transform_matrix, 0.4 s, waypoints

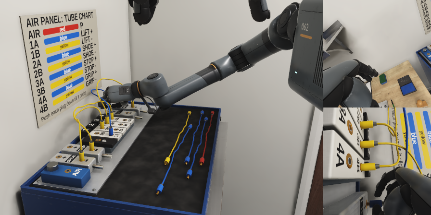R 678 -419 56, 52 -58 -63, 85 44 29, 6, tips 18 31 107, 25 62 108, 6 44 74, -13 40 65. L 422 332 441, 0 0 -100, -100 0 0, 96, tips 17 13 122, 29 -106 123, 6 -107 125, -18 -107 121. Base. Camera 460 652 453, 1 -94 -35, -100 -1 0
right matrix: -0.110 0.848 0.518 0.678 0.680 0.444 -0.583 -0.419 -0.725 0.288 -0.625 0.056; gripper: 0.006; thumb: 0.018 0.031 0.107; index: 0.025 0.062 0.108; middle: 0.006 0.044 0.074; ring: -0.013 0.040 0.065
left matrix: 0.000 -1.000 0.002 0.422 -1.000 0.000 -0.002 0.332 0.002 -0.002 -1.000 0.441; gripper: 0.096; thumb: 0.017 0.013 0.122; index: 0.029 -0.106 0.123; middle: 0.006 -0.107 0.125; ring: -0.018 -0.107 0.121
base: 0.000 0.000 0.000

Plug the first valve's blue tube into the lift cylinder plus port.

right matrix: -0.193 0.873 0.447 0.680 0.855 0.373 -0.359 -0.421 -0.481 0.313 -0.819 0.075; thumb: 0.017 0.031 0.107; middle: 0.006 0.044 0.075; ring: -0.013 0.040 0.067
left matrix: 0.000 -1.000 0.002 0.421 -1.000 0.000 -0.002 0.331 0.002 -0.002 -1.000 0.441
base: 0.000 0.000 -0.001
